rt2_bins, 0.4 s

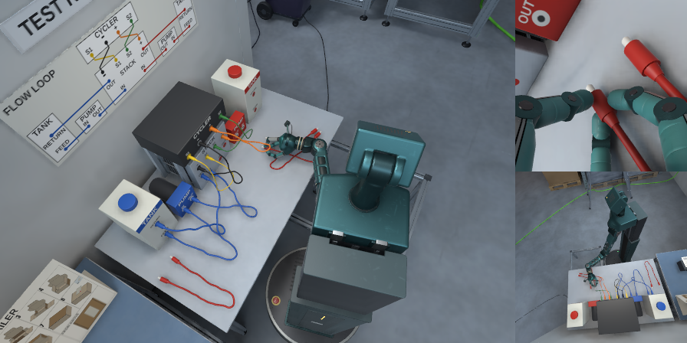R 490 352 838, 2 81 -59, -2 -59 -81, 16, tips 0 -17 150, 14 8 151, -13 7 152. Base. Camera -310 115 2055, 47 18 -86, 25 -97 -6

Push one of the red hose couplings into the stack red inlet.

0 112 133 148 125 149 116 255 128 139 122 113 120 117 142 120 117 128 128 128
